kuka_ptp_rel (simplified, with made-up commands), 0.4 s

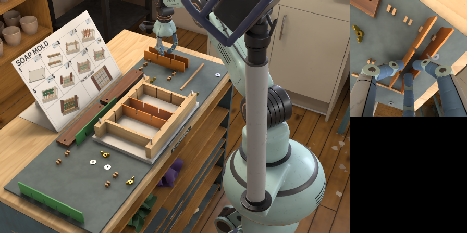R joints 33 49 59 5 65 55, 535 -357 88, 1 0 -100, 0 -100 0, 20, tips 0 -18 146, 15 9 146, -16 9 147. Torso joints 280. Base. Camera -285 1069 1168, 35 -66 -66, -88 -48 1

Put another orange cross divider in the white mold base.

PTP_REL {A1 -0.16, A2 1.76, A3 1.13, A4 0.10, A5 -2.91, A6 -0.10}
GRIP(20.1)
